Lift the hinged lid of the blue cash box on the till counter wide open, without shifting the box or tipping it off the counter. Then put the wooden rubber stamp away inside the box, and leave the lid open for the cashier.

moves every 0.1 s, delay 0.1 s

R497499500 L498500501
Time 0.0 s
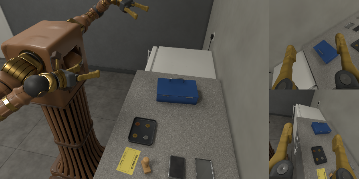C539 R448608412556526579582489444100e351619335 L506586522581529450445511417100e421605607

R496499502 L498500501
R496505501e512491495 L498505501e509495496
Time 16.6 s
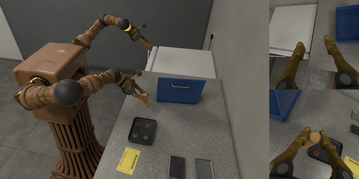C539 R510668440575566500500500400020e432604376 L518642540574567508510501401051e433619599

R499498574501491500500
R500499574501491500500
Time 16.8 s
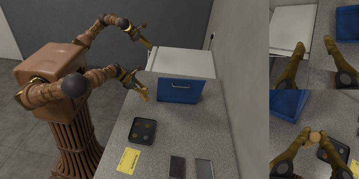C539 R510667452575566503505500400020e437604384 L518642540574567508510501401051e433619599

R504499574501491499500
R510499572500491499500
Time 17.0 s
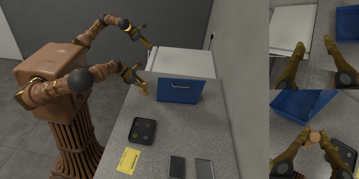C539 R511667461575566506508500400020e440604393 L518642540574567508510501401051e433619599

R521499567500490500500
R532500560500489500500
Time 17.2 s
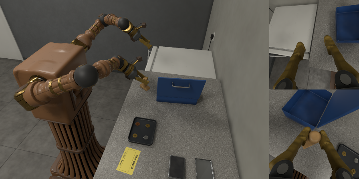C539 R513668476574566511514500401020e443606402 L518642540574567508510501401051e433619599

R544500546501489499500
R553501532501490499500
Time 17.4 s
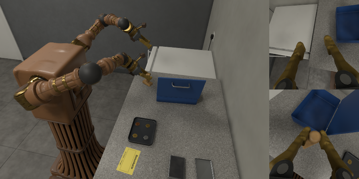C539 R518668486573567515520500402020e445608411 L518642540574567508510501401051e433619599

R559502519501491499500
R560506510501492499500
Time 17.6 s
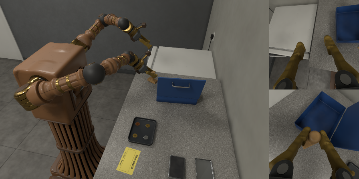C539 R527668492572567519526500403020e446613417 L518642540574567508510501401051e433619599

R551517504501493499500
R537529501500494498500
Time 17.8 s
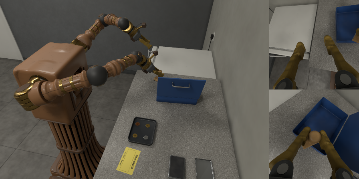C539 R535669494571567522529500404020e448619423 L518642540574567508510501401051e433619599

R520540498500496498500
R507545497500497498500
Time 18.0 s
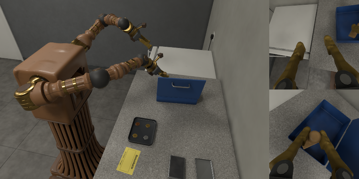C539 R543673495570567525532501405020e449626427 L518642540574567508510501401051e433619599

R499544496500498499500
R496540496e501540508
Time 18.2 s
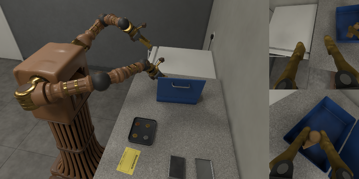C539 R546682495570566526535501406020e450632429 L518642540574567508510501401051e433619599

R494531497e500537509
R493522498e500533509
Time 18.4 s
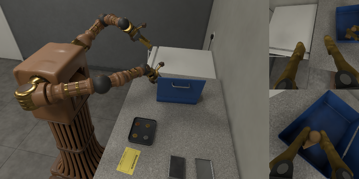C539 R546689495570566527535501406020e450636429 L518642540574567508510501401051e433619599

R493511498
hold
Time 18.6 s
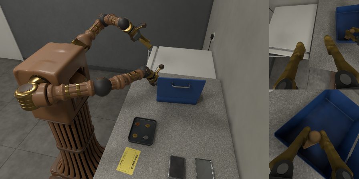C539 R546693495570566527535501406020e450640429 L518642540574567508510501401051e433619599

R494501497
hold
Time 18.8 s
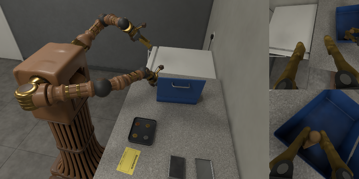C539 R546693495570566527535500406020e450641429 L518641540574567508510501401051e433619599

hold
R494500497500500500530
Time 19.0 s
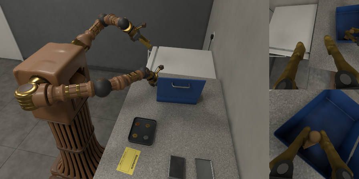C539 R546693495570566527535501406020e450641429 L518641540574567508510500401051e433619599

hold
hold
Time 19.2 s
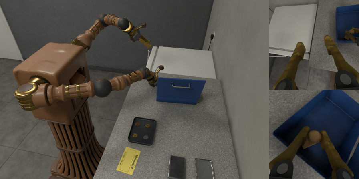C539 R546693494570566527535500406024e450642429 L518642540574567508510500401051e433619599

R492496499
R487489497
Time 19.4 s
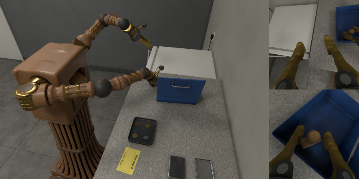C539 R546693494570566527535501406050e450642429 L518642540574567508510501401051e433619599

R480480494499500500506
R470469491
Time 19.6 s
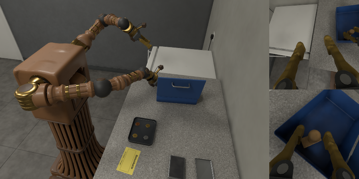C539 R545692494570566527535501406053e450641428 L518642540574567508510500401051e433619599

R461461489500500500504
R454457488
